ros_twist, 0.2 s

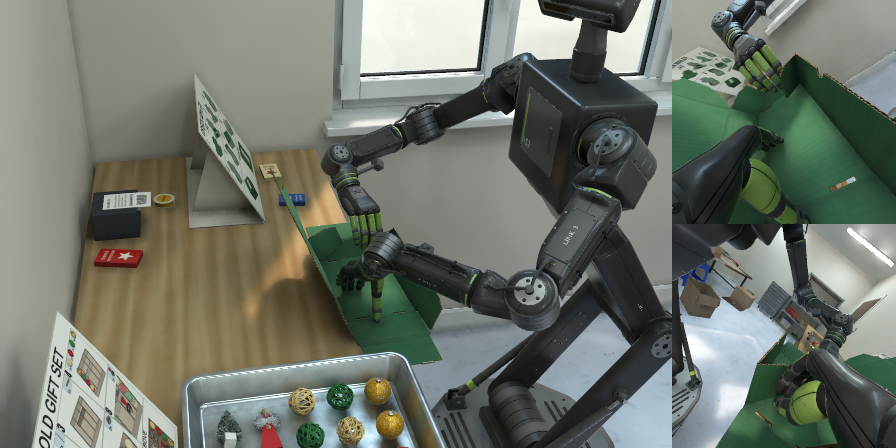R 417 -120 850, -9 37 -93, -23 90 38, 4, tips 15 37 124, 21 56 125, 4 57 126, -13 57 122, -28 60 109. L 469 60 814, 1 -2 -100, -16 99 -2, 96, tips 15 13 123, 21 -105 124, 4 -109 123, -13 -108 121, -28 -105 101. Base. Camera 806 1357 1791, -17 -85 -51, -98 19 2

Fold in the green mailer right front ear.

right_twist: {linear: {x: 0.003, y: -0.023, z: 0.013}, angular: {x: 0.00, y: 0.00, z: 0.00}}
right_gripper: {position: 0.005}
right_thumb: {thumb_x: 0.000, thumb_y: 0.000, thumb_z: 0.000}
right_index: {index_x: 0.000, index_y: 0.000, index_z: 0.000}
right_middle: {middle_x: 0.000, middle_y: 0.000, middle_z: 0.000}
right_ring: {ring_x: 0.000, ring_y: 0.000, ring_z: 0.000}
right_little: {little_x: 0.000, little_y: 0.000, little_z: 0.000}
left_twist: {linear: {x: 0.000, y: 0.000, z: 0.000}, angular: {x: 0.00, y: 0.00, z: 0.00}}
left_gripper: {position: 0.096}
left_thumb: {thumb_x: 0.000, thumb_y: 0.000, thumb_z: 0.000}
left_index: {index_x: 0.000, index_y: 0.000, index_z: 0.000}
left_middle: {middle_x: 0.000, middle_y: 0.000, middle_z: 0.000}
left_ring: {ring_x: 0.000, ring_y: 0.000, ring_z: 0.000}
left_little: {little_x: 0.000, little_y: 0.000, little_z: 0.000}
cmd_vel: {linear: {x: 0.000, y: 0.000}, angular: {z: 0.00}}
